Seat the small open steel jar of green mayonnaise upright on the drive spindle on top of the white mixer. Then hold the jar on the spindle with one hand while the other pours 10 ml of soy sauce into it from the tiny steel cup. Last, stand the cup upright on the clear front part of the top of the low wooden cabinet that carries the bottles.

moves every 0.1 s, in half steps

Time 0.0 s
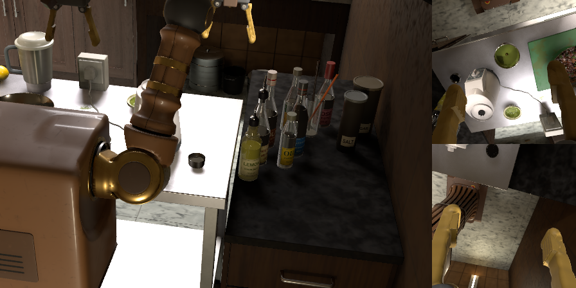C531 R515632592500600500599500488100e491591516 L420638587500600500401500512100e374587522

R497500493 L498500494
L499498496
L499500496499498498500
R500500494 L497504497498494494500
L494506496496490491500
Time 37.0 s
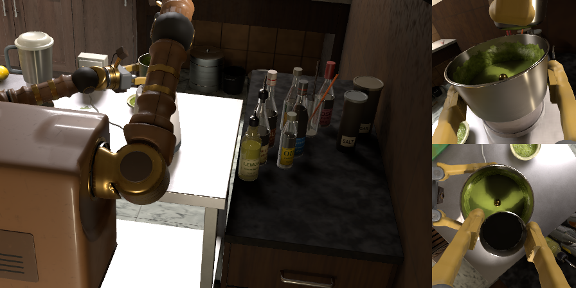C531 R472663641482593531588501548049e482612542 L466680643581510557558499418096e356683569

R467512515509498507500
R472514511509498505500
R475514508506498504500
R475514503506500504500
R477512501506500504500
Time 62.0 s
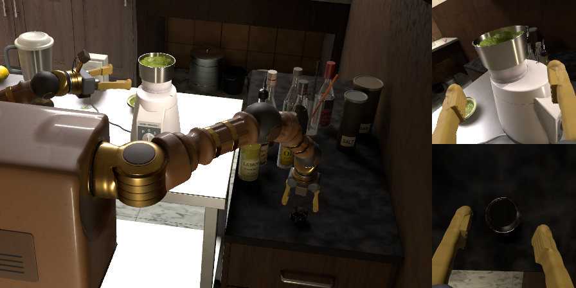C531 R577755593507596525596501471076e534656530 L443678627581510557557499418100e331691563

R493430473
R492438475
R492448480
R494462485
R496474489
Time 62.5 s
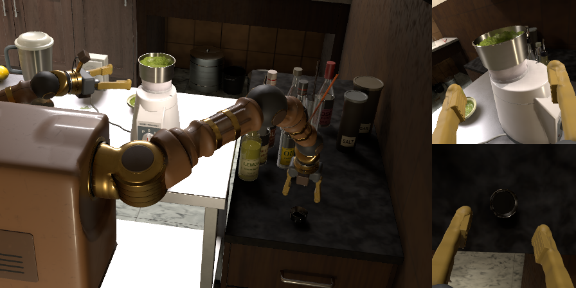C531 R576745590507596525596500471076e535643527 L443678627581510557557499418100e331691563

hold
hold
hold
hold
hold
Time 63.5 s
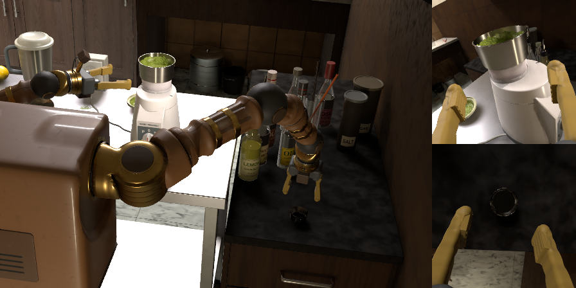C531 R576744590507597525596501471076e535642526 L443678627581510557557499418100e331691563

hold
hold
hold
R500494494
hold
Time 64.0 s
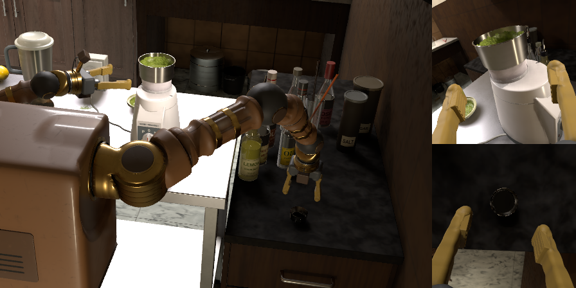C531 R576744590507597525596501471076e535642526 L443678627581510557557499418100e331691563

hold
hold
hold
hold
hold
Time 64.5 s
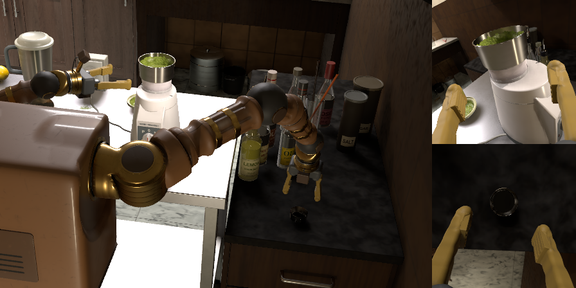C531 R576744590507597525596501471076e535642526 L443678627581510557557499418100e331691563

done
